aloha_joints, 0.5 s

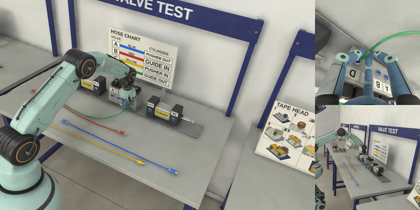R joints 7 45 74 8 44 -115, 645 -61 72, 19 6 -98, -23 97 1, 8, tips 0 -16 149, 6 7 146, -7 8 146. Torso joints 291. Base. Camera -435 -690 1032, 74 30 -60, 45 -89 11
[0.124, 0.789, 1.286, 0.142, 0.765, -2.016, 0.06, 0.000, -0.016, 0.149, 0.006, 0.007, 0.146, -0.007, 0.008, 0.146, 0.291, 0.000, 0.000, 0.000]

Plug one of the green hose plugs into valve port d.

[0.122, 0.808, 1.248, 0.138, 0.784, -2.010, 0.05, 0.000, 0.011, 0.134, -0.003, -0.011, 0.136, 0.002, -0.011, 0.136, 0.291, 0.000, 0.000, 0.000]
